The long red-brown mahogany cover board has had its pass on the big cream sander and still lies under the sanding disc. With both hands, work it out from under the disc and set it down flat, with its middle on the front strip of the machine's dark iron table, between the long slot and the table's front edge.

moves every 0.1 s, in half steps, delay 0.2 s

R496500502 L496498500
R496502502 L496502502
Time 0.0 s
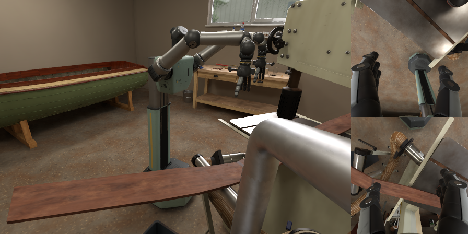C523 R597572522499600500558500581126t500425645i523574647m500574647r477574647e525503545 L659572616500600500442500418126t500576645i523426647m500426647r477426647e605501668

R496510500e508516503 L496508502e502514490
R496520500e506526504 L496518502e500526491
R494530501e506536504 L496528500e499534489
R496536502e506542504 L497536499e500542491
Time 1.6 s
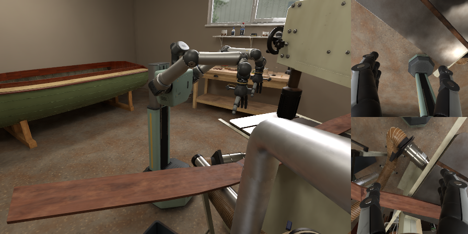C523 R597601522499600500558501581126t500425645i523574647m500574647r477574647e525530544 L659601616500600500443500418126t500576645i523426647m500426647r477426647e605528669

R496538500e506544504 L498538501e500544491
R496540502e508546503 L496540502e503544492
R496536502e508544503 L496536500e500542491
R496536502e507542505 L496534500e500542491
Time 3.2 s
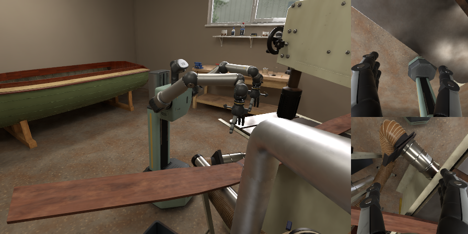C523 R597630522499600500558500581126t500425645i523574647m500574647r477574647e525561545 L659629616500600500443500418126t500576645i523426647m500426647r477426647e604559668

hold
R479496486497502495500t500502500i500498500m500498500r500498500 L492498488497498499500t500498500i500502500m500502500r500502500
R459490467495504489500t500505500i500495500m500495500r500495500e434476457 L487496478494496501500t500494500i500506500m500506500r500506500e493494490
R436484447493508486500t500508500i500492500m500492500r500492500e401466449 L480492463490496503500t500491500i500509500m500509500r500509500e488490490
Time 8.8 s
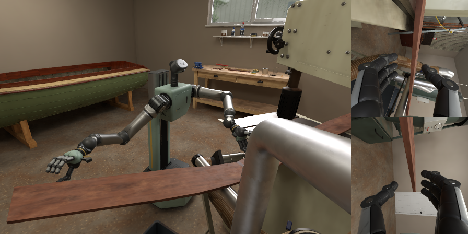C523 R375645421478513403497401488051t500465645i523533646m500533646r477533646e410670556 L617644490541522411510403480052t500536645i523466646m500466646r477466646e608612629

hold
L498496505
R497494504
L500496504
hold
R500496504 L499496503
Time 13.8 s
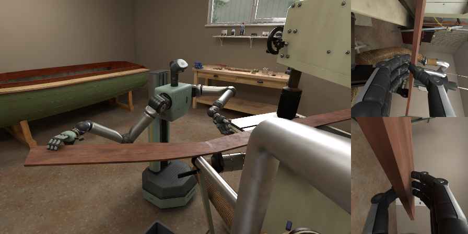C523 R342644472475512404497401488007t500487644i523511645m500511645r477511645e416678562 L595644536538522410509402480000t500507645i523495647m500491647r477494647e623610659

L500498500t500493495i500502498m500504497r500502498
Lt500508500i500488501m500492499r500488501
L501498497t500521501i500474502m500485500r500474502
L503498492499498498500t500526502i500477502m500480500r500477502
L506498486497498499500t500523501i500484500r500484500
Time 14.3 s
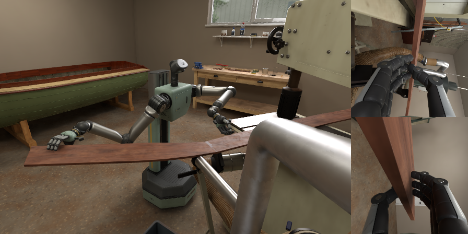C523 R342644472475512404497401488007t500487644i523511645m500511645r477511645e416678562 L596644535538522410509402480000t500505643i523497645m500490647r477497645e623610659

L510498479497498499500i500489499m500489499r500489499
Rt500520490m500493498r500494498 L514498466495496498500i500493500r500493500
L519498453494494496500
L525500443494492496500m500499500
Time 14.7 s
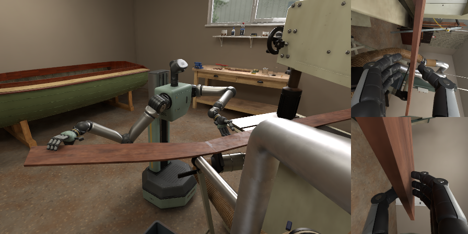C523 R342644472475512404497401488007t500487644i523511645m500511645r477511645e416678562 L597644532539521411508402481041t500530645i523473646m500471647r477473647e622610657

L524498441492494497500t500499500i500501500r500501500e478490451
L523500446494496496500t500496500i500504500m500503501r500504500
L520496454t500492500i500508500m500507500r500508500
R496500502 L514498469t500489500i500510500m500510500r500511500
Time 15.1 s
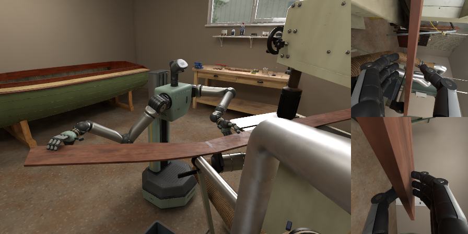C523 R342644472475512404497401488007t500487644i523511645m500511645r477511645e416678562 L603644520544516412507401486047t500533645i523469647m500469646r477469647e618609647

L507498483t500488500i500512500m500512500r500512500
L504498494t500488500i500512500m500512500r500512500
Lt500492500i500506500m500511500r500506500
Lt500494500i500506500m500505500r500506500
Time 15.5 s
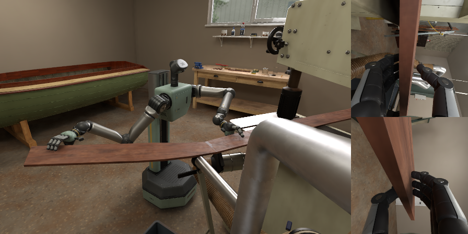C523 R342644472475512404497401488007t500487644i523511645m500512645r477512645e415678562 L606644512545514412506401487029t500523645i523479647m500477647r477479647e616609641

Lt500499500i500501500m500501500r500501500
Lt500494498i500504499m500501499r500504499
L499496503t500487494i500506497m500505497r500507497
L499494503t500479490i500510496m500510496r500510496
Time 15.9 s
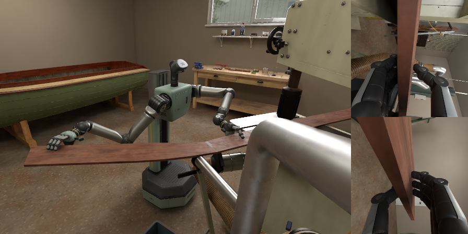C523 R342644472475512404497401488007t500487644i523511645m500512645r477512645e416678562 L606644511545514412506401487013t500517645i523486647m500486647r477487647e616609641

L499494503t500480490i500509496r500510496
L497494508498498501500i500511496m500509497r500511496
L495494513
L494494523m500510496r500512495
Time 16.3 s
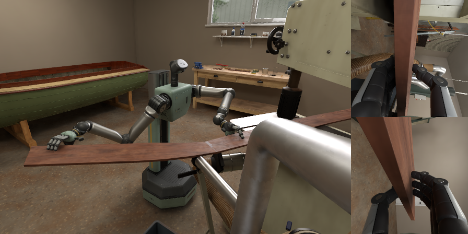C523 R342644472475512404497401488007t500487644i523511645m500512645r477512645e415678562 L607643511545514412506401487007t500513644i523488646m500488645r477489646e616609641

L493494535500498500500
L491494545500496500500
R499500503 L490494552500494500500
R501498502 L492494555499494498500
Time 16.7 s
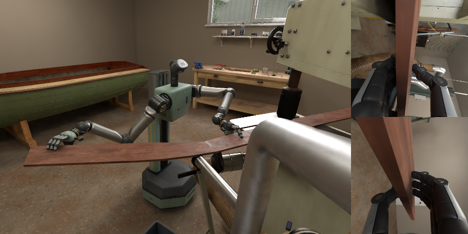C523 R342644472474512404497401488007t500487644i523512645m500512645r477512645e415678562 L606643514546514412507401487007t500513644i523488646m500488646r477488647e617609643

L492496555499494498500
R499498503 L490496552
L487494551498496501500
L488496548500494500500
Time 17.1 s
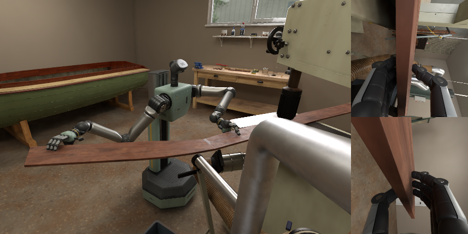C523 R342644472475512404497401488007t500487644i523512645m500512646r477512645e415678562 L604643523549514414507401488007t500512644i523488647m500488646r477488647e619609648

L490498543
L493500535500498500500
R500498500 L494500529500498500500
L495500522500498500500
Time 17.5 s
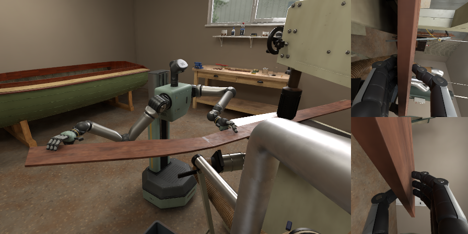C523 R342644472475512404497401488007t500487644i523512645m500512646r477512645e415677562 L602643531552514416507401488007t500513644i523488647m500488646r477488647e621609652

hold
R499498503
hold
hold
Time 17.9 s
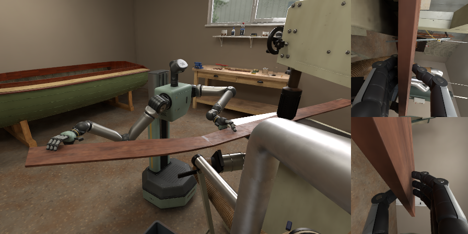C523 R342644471475512404497401488007t500488644i523512645m500512646r477512645e415677562 L601643534553514416507401488007t500513644i523488646m500488646r477488647e621609653

Rm500491496r500492497 L498500510
L497500513
L495500513
L494500514
L494500514
R499498503 Lt500483492i500512495
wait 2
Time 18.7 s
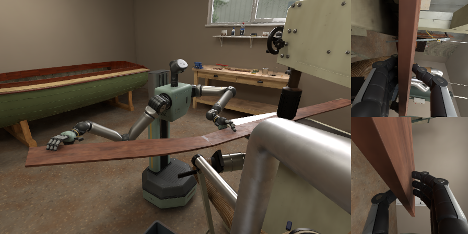C523 R342644471475512404497401488007t500488644i523512645m500512645r477512645e415677562 L601643535553514416507401488007t500513644i523489646m500488646r477489647e621609654

R497498504t500513494i500494498m500493498r500494498 L494500510t500488494i500508496m500507497r500509496
Rt500504498i500498499m500498499r500498499 Lt500496498i500502499m500502499r500502499
R496498506t500499500i500501500m500501500r500501500 L492500511t500500499i500499500m500499500r500499500
R495498507 L490500512t500500499
R491498509t500499500i500501500m500501500r500501500 L485498510i500499500m500498500r500499500
R485498514i500501500m500501500r500501500 L477498512t500500499i500499500r500498500
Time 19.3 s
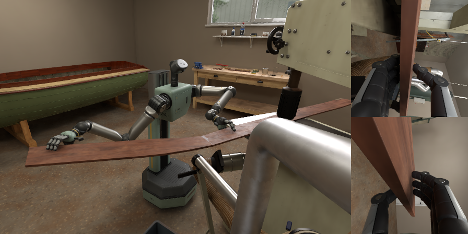C523 R341644472475512404497401488010t500486644i523513645m500513646r477514646e415677562 L600643536553514416507401488010t500515644i523488647m500488646r477488647e621609654

R478498522t500497500i500503500m500503500r500504500 L461500517t500502500i500496500m500496500r500496500
R469498531t500491500i500508500m500507500r500507500 L448500521t500508501i500492500m500493501r500492500
R463498538t500487501i500511501m500511501r500511501 L436498525t500513501i500489500m500489501r500489500
R460498542t500486501i500514501m500513501r500513501 L433498526t500515501i500487500m500488501r500488500e488522470
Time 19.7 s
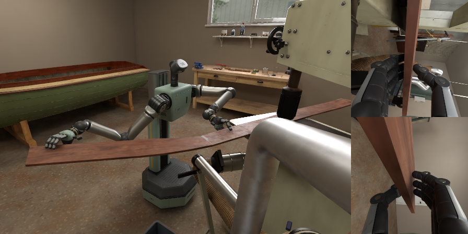C523 R337644475475513404497401488013t500484644i523515645m500515646r477516646e413676564 L594644539553514416507401488014t500517644i523486647m500485646r477485647e621611653

R459498543t500486501i500514501m500514501r500513501e478478518 L431498527t500514500i500487500m500487500r500487500
R457498544t500489500r500510500e475476517 L427498529t500511500i500488500m500488500r500489500
R460498540m500507500e474476520 L429498528m500492500r500492500
R460498540e475476521 L431498527i500496500
